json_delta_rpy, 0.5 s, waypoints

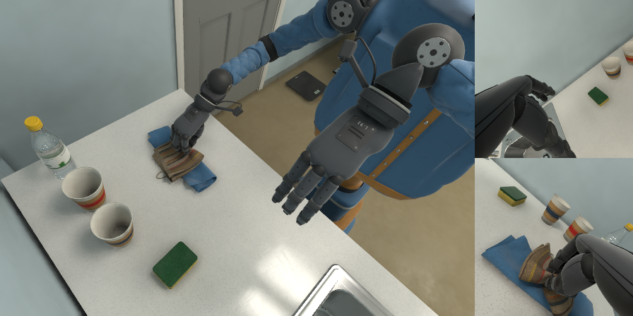R 456 -385 55, 17 0 -99, 98 4 17, 4, tips 15 35 124, 24 55 126, 6 57 125, -13 48 121. L 498 -28 388, 0 0 -100, -100 0 0, 96, tips 17 13 122, 29 -106 123, 6 -107 125, -18 -107 121. Camera 773 19 758, -48 -33 -82, -71 70 13

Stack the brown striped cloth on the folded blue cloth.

{"right": {"position": {"x": -4.4, "y": 0.4, "z": -12.4}, "rotation": {"roll": 0.0, "pitch": 0.2, "yaw": 0.0}, "grip": 0.00, "thumb": {"thumb_x": 5.0, "thumb_y": 27.0, "thumb_z": -11.0}, "index": {"index_x": -1.0, "index_y": -16.0, "index_z": -6.0}, "middle": {"middle_x": 0.0, "middle_y": -6.0, "middle_z": -3.0}, "ring": {"ring_x": 0.0, "ring_y": 4.0, "ring_z": 1.0}}, "left": {"position": {"x": -0.2, "y": -0.1, "z": 0.1}, "rotation": {"roll": -0.1, "pitch": -0.1, "yaw": 0.0}}}
